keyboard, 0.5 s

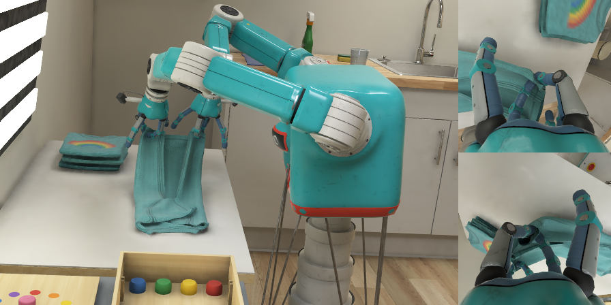R -44 463 1756, -17 96 23, -29 17 -94, 0, tips 0 -8 120, 75 0 122, 0 5 118, -76 0 122. L -184 466 1739, -18 91 37, -81 -35 47, 0, tips 0 8 120, 75 0 122, 0 -6 118, -77 0 121. Base. Camera 1343, 2 28 96, 100 -8 0

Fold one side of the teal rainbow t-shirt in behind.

R> r18 w3 i1 j1 L> r19 w3 i2 j1
